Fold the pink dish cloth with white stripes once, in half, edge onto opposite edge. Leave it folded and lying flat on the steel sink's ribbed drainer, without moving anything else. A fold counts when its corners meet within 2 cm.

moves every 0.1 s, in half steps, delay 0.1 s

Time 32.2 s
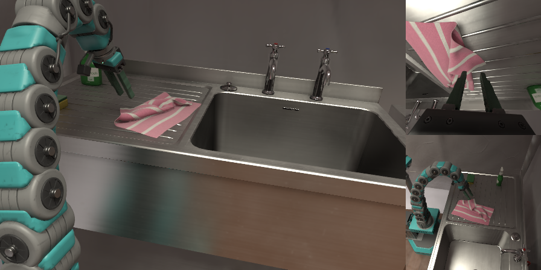C525 R448578473525587543414500550032e425540388

R496508508500504502500
R489520521498508502500
R484530529496512502500
R482536529494512504500
R489538521494508504500
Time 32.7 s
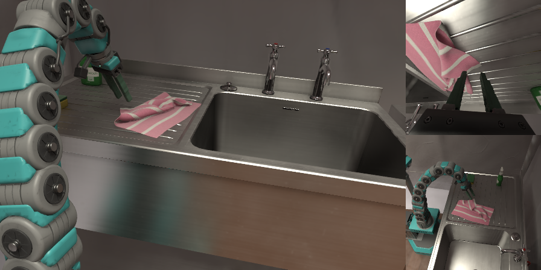C525 R445584479527589538418500557032e423543396

R494536508496504504500
R498526500
R500518498498500502500
hold
hold
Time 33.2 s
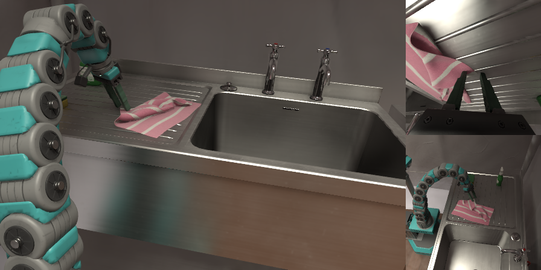C525 R444591480526590535419500559032e422544398

hold
hold
hold
R502502498500500502468
hold
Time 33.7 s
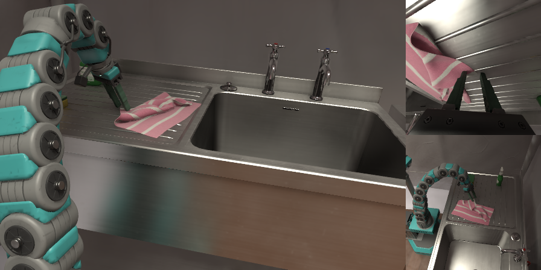C525 R444591480525590535419500559032e422544398

hold
hold
hold
hold
hold
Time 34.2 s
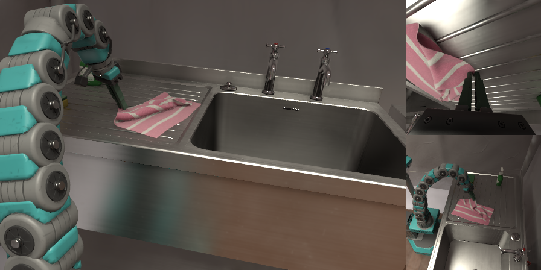C525 R444591480525590535419500559002e423544398

hold
hold
hold
R507484490502500498500
R513462481504500496500
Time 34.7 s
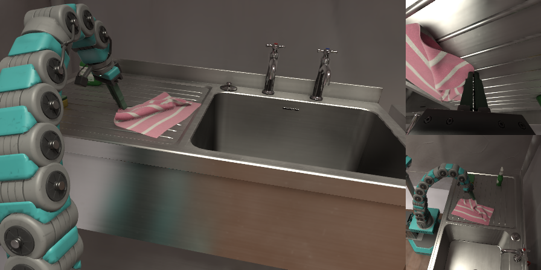C525 R444590480526590536419500559002e423544397

R520440469508498494500
R526430459510498493500
R529432444510500493500
R532442434510500493500
R534446428510498493500
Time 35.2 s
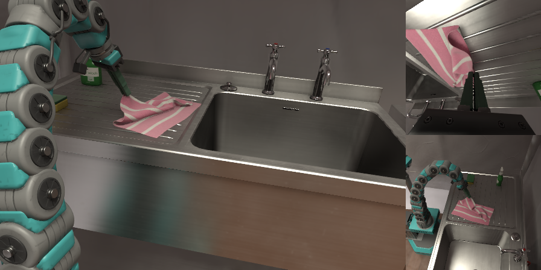C525 R451573467530585544418499558002e423539382

R534452424508498494500
R540470424504500496500
R548490421
R552516429496500502500
R553534437492498504500
